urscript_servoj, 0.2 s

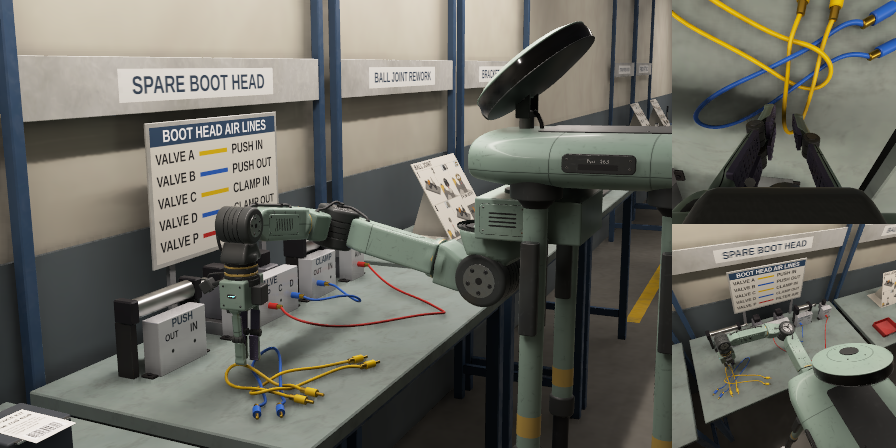R joints 5 101 -79 97 103 -99 -94, 587 359 61, 0 0 -100, -14 99 0, 21. Torso joints 607. Base. Camera -280 1595 576, 47 -87 -18, -88 -47 -2
servoj([0.0889, 1.7676, -1.3814, 1.6984, 1.7936, -1.7296, -1.6322])
rq_move(210)
set_torso([0.607])
set_base([0.000, 0.000, 0.0000])

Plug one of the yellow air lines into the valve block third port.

servoj([0.0936, 1.7480, -1.3965, 1.7121, 1.7737, -1.7155, -1.6208])
